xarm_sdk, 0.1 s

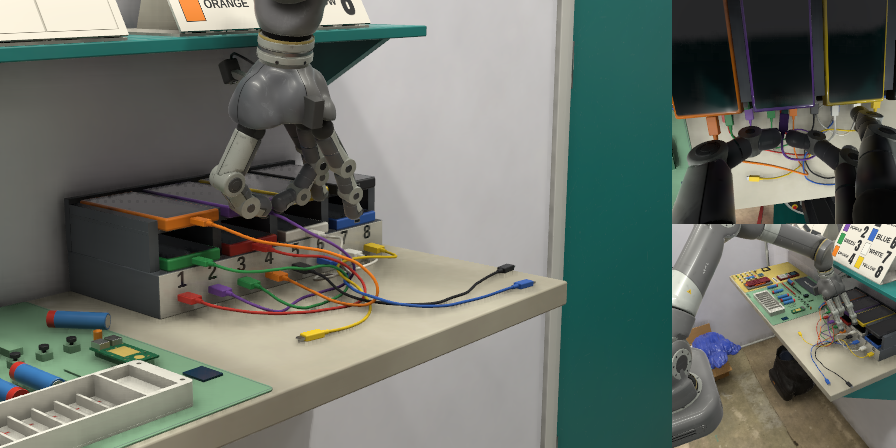R 704 284 104, 23 -7 -97, -7 -100 5, 4, tips 0 -16 159, 30 95 176, 0 12 160, -30 98 175. Camera -204 1061 352, 70 -68 -22, -70 -72 -1
arm.set_servo_cartesian([703.7, 283.7, 104.0, 176.8, -13.7, -3.5])
arm.set_gripper_position(23)
arm.move_thumb(0.0, -15.6, 158.6)
arm.move_index(30.3, 95.5, 176.3)
arm.move_middle(0.0, 11.9, 160.3)
arm.move_ring(-30.3, 97.9, 175.4)

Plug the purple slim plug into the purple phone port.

arm.set_servo_cartesian([708.5, 282.8, 103.8, 176.8, -13.8, -3.5])
arm.set_gripper_position(3)
arm.move_thumb(0.0, -2.7, 150.4)
arm.move_index(30.3, 95.1, 176.4)
arm.move_middle(0.0, -7.1, 148.1)
arm.move_ring(-30.3, 97.5, 175.6)
